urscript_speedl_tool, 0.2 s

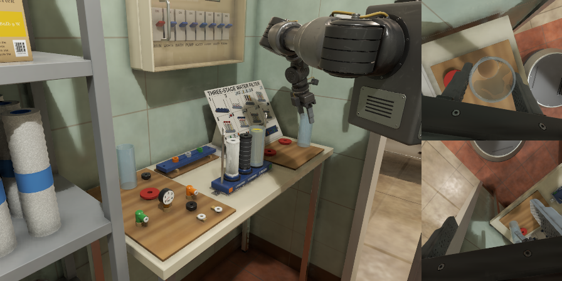R 577 59 967, 0 100 0, -95 0 -31, 110. L 417 345 1250, 33 94 10, 29 0 -96, 57. Base. Camera 481, 0 34 94, 100 -1 0

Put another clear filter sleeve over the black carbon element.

speedl(in_tool([0.000, 0.000, 0.000, 0.00, 0.00, 0.00]), a=5) # right
rq_move(0) # right
speedl(in_tool([-0.075, 0.041, -0.162, 0.00, 0.00, 0.00]), a=5) # left
rq_move(142) # left
set_base([0.000, 0.000, 0.00])
